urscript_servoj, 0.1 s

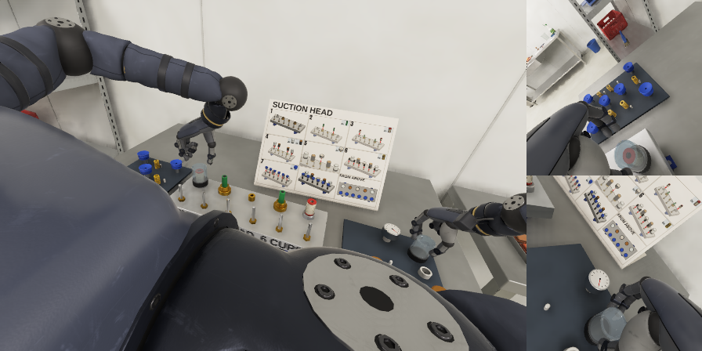R joints 72 78 -85 80 112 -45 -39, 538 -492 52, 0 0 -100, 88 48 0, 37, tips 15 20 124, 24 72 125, 6 72 125, -10 40 66, -21 39 59. L joints 103 17 -108 89 89 -111 158, 529 134 147, 0 0 -100, 0 -100 0, 52, tips 15 -13 124, 24 -80 125, 6 -80 125, -10 -40 66, -21 -39 60. Torso joints 705. Base. Camera 20 -189 489, 81 21 -55, 30 -95 8
servoj([1.2481, 1.3685, -1.4884, 1.3958, 1.9532, -0.7801, -0.6841]) # right
rq_move(156) # right
set_thumb([0.015, 0.020, 0.124]) # right
set_index([0.024, 0.072, 0.125]) # right
set_middle([0.006, 0.072, 0.125]) # right
set_ring([-0.010, 0.040, 0.066]) # right
set_little([-0.021, 0.039, 0.059]) # right
servoj([1.7901, 0.3000, -1.8843, 1.5538, 1.5525, -1.9319, 2.7514]) # left
rq_move(118) # left
set_thumb([0.015, -0.013, 0.124]) # left
set_index([0.024, -0.080, 0.125]) # left
set_middle([0.006, -0.080, 0.125]) # left
set_ring([-0.010, -0.040, 0.066]) # left
set_little([-0.021, -0.039, 0.060]) # left
set_torso([0.705])
set_base([0.000, 0.000, 0.0000])

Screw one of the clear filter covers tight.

servoj([1.2536, 1.3709, -1.4854, 1.4003, 1.9478, -0.7872, -0.6768]) # right
rq_move(199) # right
set_thumb([0.017, 0.040, 0.120]) # right
set_index([0.023, 0.063, 0.123]) # right
set_middle([0.006, 0.062, 0.122]) # right
set_ring([-0.010, 0.040, 0.063]) # right
set_little([-0.021, 0.039, 0.057]) # right
set_index([0.024, -0.080, 0.126]) # left
set_ring([-0.010, -0.040, 0.067]) # left
set_little([-0.022, -0.039, 0.060]) # left
set_base([0.000, 0.000, 0.0002])
